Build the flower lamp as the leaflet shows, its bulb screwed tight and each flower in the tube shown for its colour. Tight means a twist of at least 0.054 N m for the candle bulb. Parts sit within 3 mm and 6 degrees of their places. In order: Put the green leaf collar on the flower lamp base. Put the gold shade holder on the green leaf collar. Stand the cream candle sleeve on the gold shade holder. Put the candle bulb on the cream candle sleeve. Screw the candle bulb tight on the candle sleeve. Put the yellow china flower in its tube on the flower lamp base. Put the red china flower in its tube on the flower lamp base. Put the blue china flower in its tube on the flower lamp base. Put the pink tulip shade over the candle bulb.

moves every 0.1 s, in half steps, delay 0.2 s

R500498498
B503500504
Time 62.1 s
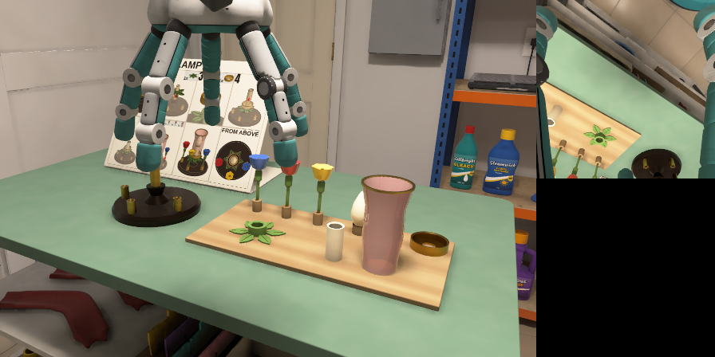C519 R490526350500600500430500572158t500410647i585472647m553573647r447573647l415472647e441392296

B510500513
B520500525
B529500536
B536500546
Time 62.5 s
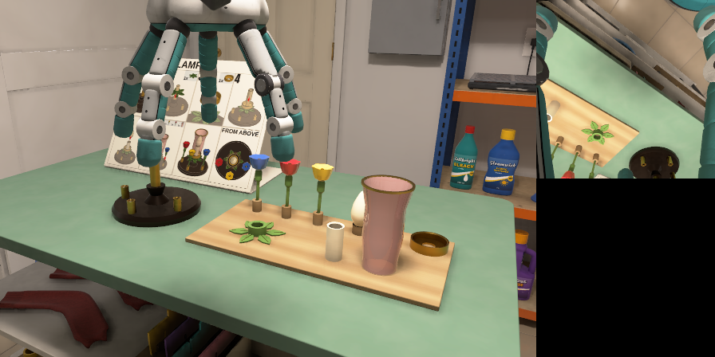C519 R489525358500600500426500568158t500410647i585472647m553573647r447573647l415472647e442392300

R502500500 B542500553
B545501558
B546501559
B544501557
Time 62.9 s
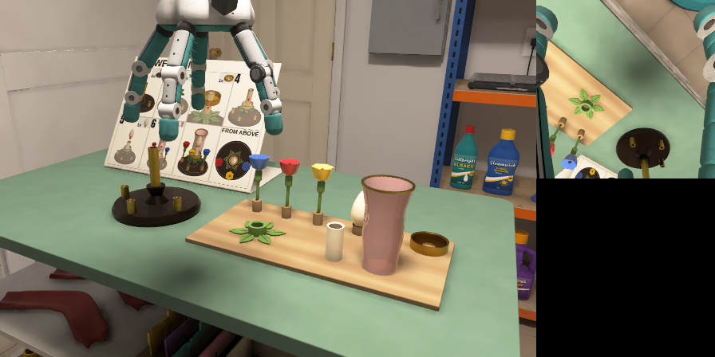C519 R483526385500600500416500555158t500410647i585472647m553573647r447573647l415472647e446392319

B541501552
B535501545
B527500536
B518499524
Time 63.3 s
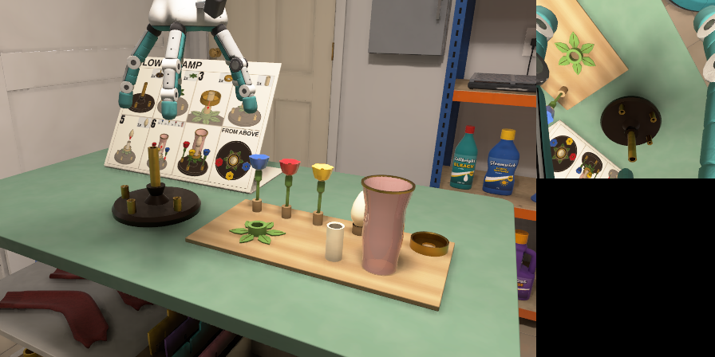C519 R473526409500600499409500542158t500410647i585472647m553573647r447573647l415472647e447392338

B508500511
hold
hold
hold
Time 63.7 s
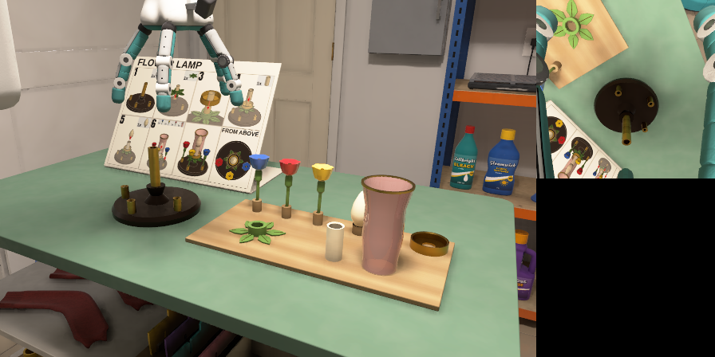C519 R471525413500600500408500539158t500410647i585472647m553573647r447573647l415472647e446392343

hold
hold
hold
hold
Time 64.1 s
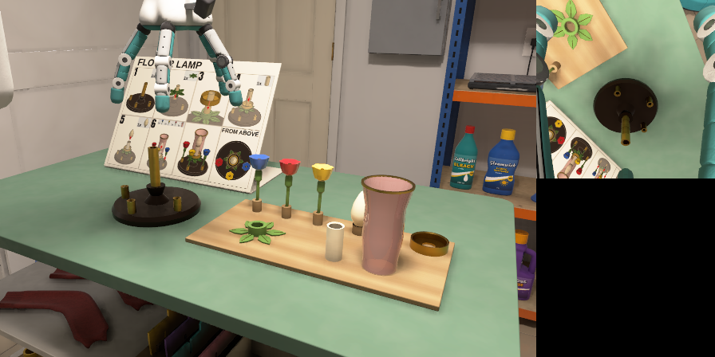C519 R471526413500600500408500539158t500410647i585472647m553573647r447573647l415472647e446392344

R510506500500502500500t500501500i499500500m499499500r501499500l501500500
R518514502500504500500t500504500i496501500m497496500r503496500l504501500
R522518502500504500500t500508500i493503500m495494500r505494500l507502500
R522520500500504500500t500510500i491503500m494492500r506492500l509503500
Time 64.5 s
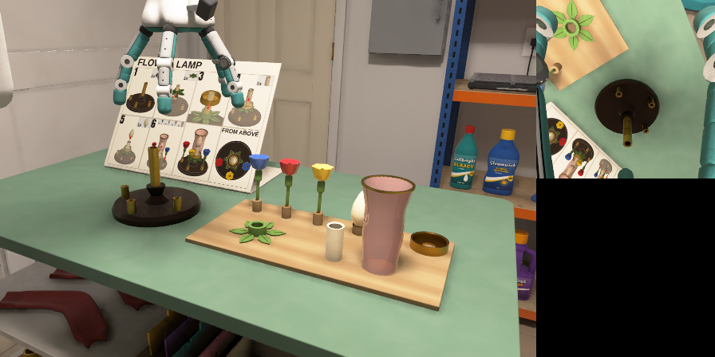C519 R473528414500600499409500541158t500413647i583473647m551570647r449570647l417473647e448393345

R524522500502504500500t500510500i490503500m494492500r506492500l510504500
R524522502502506500500t500508500i490503500m494492500r506492500l510504500
R522520500500506500500t500506500i490503500m494491500r506491500l510503500
R522520500500504500500t500505500i490503500m494491500r506491500l510503500
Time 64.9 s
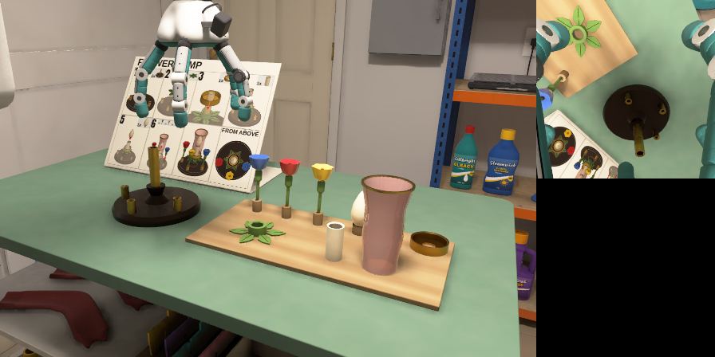C519 R478533414500600500410500544133t500425647i571477647m544560647r456560647l429477647e451396349

R522522500500504500500t500506500i490503500m494491500r506491500l510503500
R522520500500504500500t500507500i490504500m494491500r506491500l510503500
R524522500500504500500t500508500i490504500m493491500r507491500l510503500
R524522500502506500500t500508500i489504500m493491500r507491500l511503500
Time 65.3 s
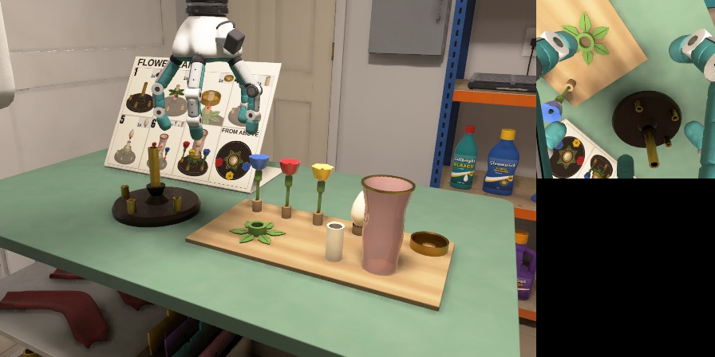C519 R482537415500600499411500546114t500431647i561480647m537551647r463551647l439480647e454400352

R522524500502506498500t500508500i489503500m493491500r507491500l511504500
R522524502500504498500t500508500i489503500m493491500r507491500l511504500
R520522502500504500500t500508500i489503500m493490500r507490500l511504500
R520520502500504500500t500509500i489504500m493490500r507490500l511504500
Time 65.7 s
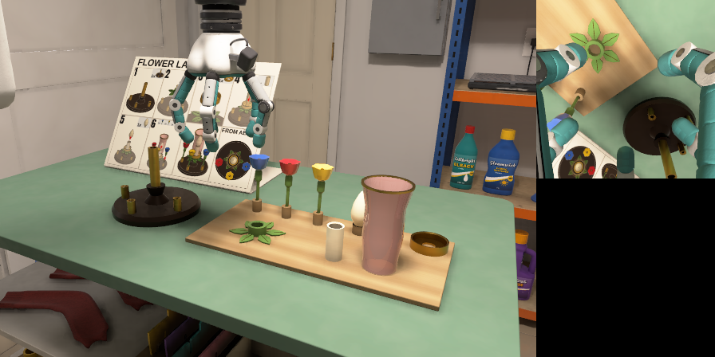C519 R488544416500600499413500550087t500442647i547485647m528539647r472539647l453485647e458403355

R518520502502504500500t500510500i488504500m493490500r507490500l512504500
R518522500502504500500t500511500i488504500m495494500r505494500l512504500
R518522502500506500500t500511500i494502500m496495500r504495500l506502500
R516522502500506500500t500511499i495502499m497496499r503496499l505501499
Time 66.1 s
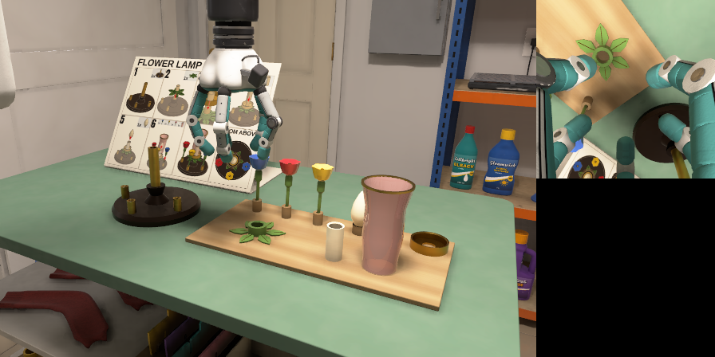C519 R492549416500600500415500553063t500454647i534489647m521529647r479529647l466489647e461407358

R514524500500504500500t500511499
R516526500502504500500t500504499i493502498m496494498r504494498l507502498
R514528498502504500500t500510496i483505493m490486493r510486493l517506493
R512528498500504498500t500501500i501500500m500500501r500500501l499500500
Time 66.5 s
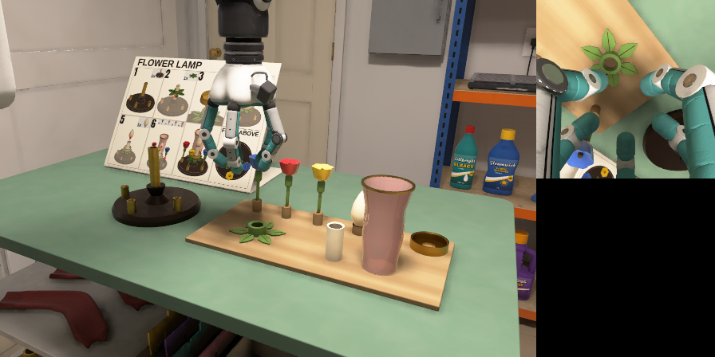C519 R495554417500600500417500556050t500465646i530490646m518526646r482526646l470490646e464412361

R512528500500506498500t500501500i501500500m500500501r500500501l499500500
R512528502500506500500t500505499i496501499m498496499r503496499l504501499
R510528502500504500500t500500501i505498502m503504501r497504501l495498502
R508530502500504500500
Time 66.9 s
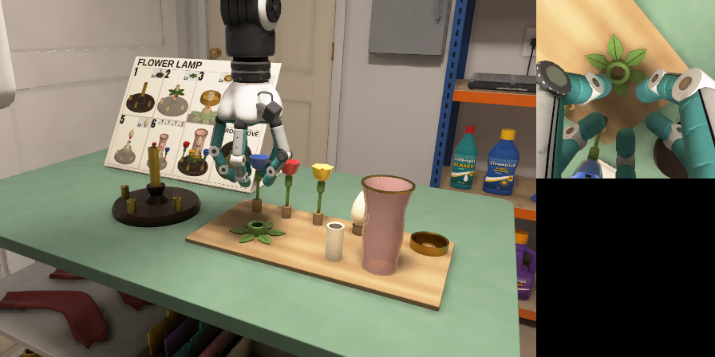C519 R497560417500600500419500559040t500468645i525492645m515521645r485521645l475492645e467416363

R506530500502504500500t500497502
R504530500502504500500
R502528498500506500500
R502530496
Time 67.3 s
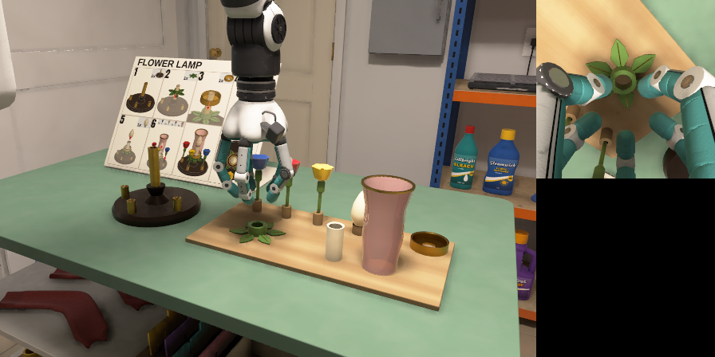C519 R499567418500600500421500561047t500468646i530490646m518525646r482525646l470490646e469422366

R504530496502502500500
R504526498502502500500
R502514498
hold
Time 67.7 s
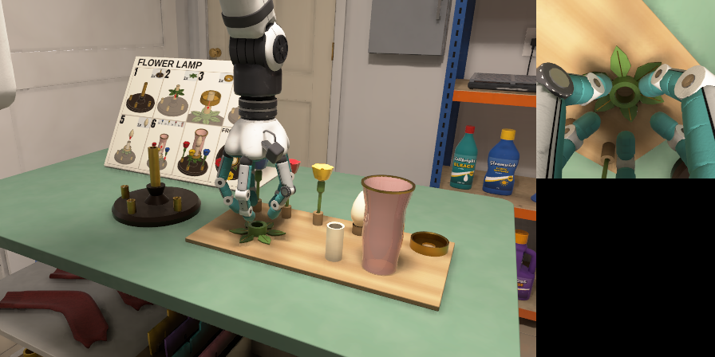C519 R499574418500600500423499563047t500468647i530490646m518525646r482525646l470490646e471426368

hold
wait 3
R500496496
hold
hold
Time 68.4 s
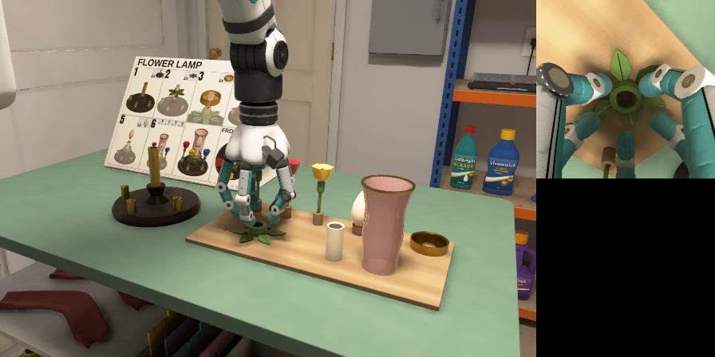C519 R499574418500600500423500563047t500468647i530490646m518525646r482525646l470490646e471427368

hold
R500512502
R500526504
R500530502
R500524498
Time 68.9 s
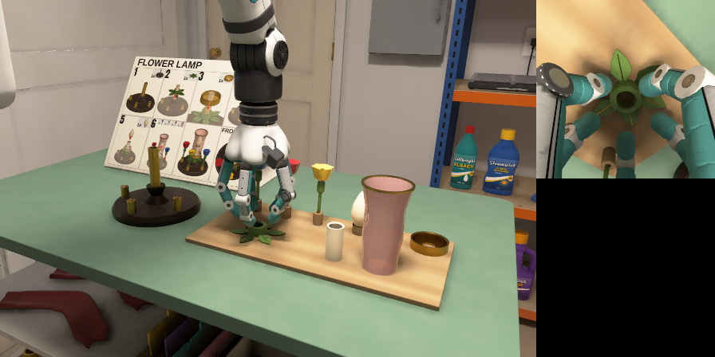C519 R499576418500600500423500563047t500468647i530490646m518525646r482525646l470490646e471429370

R500512496
hold
hold
Rt500502500i499501500m499499500r500499500l501501500
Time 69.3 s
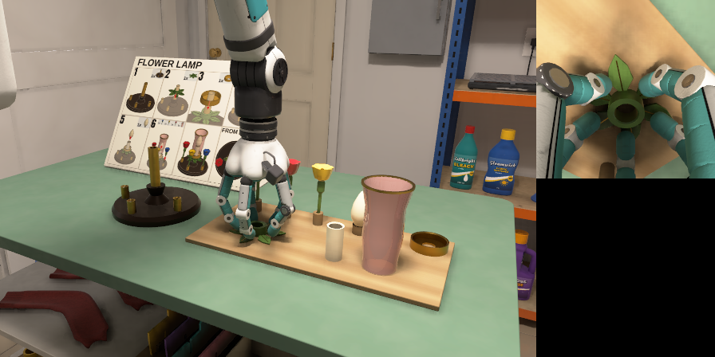C519 R499581418500600500423500563047t500468647i530490646m518525646r482525646l470490646e472432371

Rt500505500i496502500m498497500r502497500l504502500
hold
Rt500505500i495501500m498497500r503497500l505501500
Rt500505500i495501500m498497500r503497500l505501500
Rt500505500i495501500m498497500r502497500l505501500
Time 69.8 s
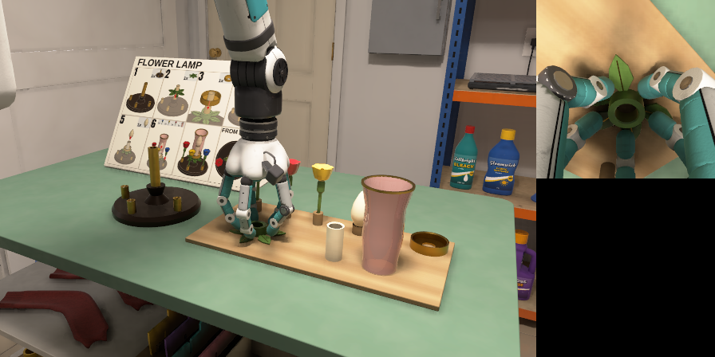C519 R499581418500600500423500563040t500473647i527492647m517523646r483523646l473492647e472432371

Rt500505500i495502500m497497500r502496500l505502500
Rt500505500i495502500m497497500r502496500l505502500
Rt500505500i495502500m497497500r503497500l505502500
Rt500500499i499500500m501500500r503496500l503501500
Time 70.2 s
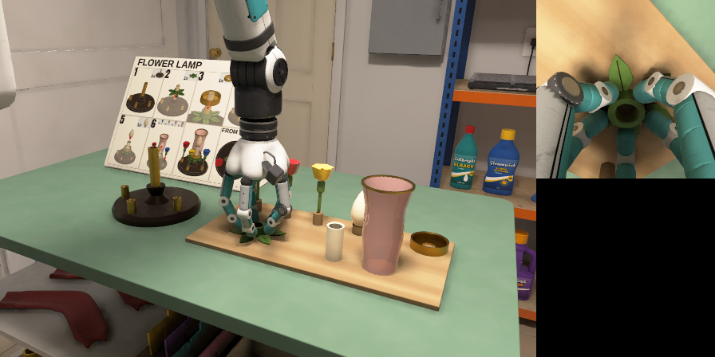C519 R499581418500600500423500563032t500478647i522493647m514520646r486520646l478493647e472432371

Rt500504498i494502497m497495498r503496498l505502497
Rt500510495i486504492m492488493r508489493l514504492
R500500498t500513494i483505490m490486491r509487491l516505490
hold
Rt500511494l515504492
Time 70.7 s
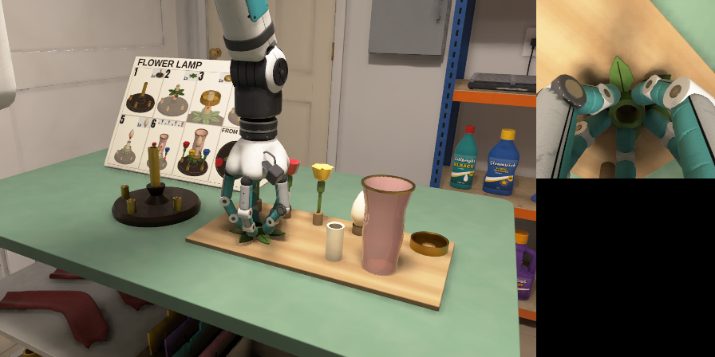C519 R499581418500600500423500563027t500480646i520494646m514518646r487517646l481494646e472432371

hold
hold
R500478498
R502456498500502500500
R502430496500508500500
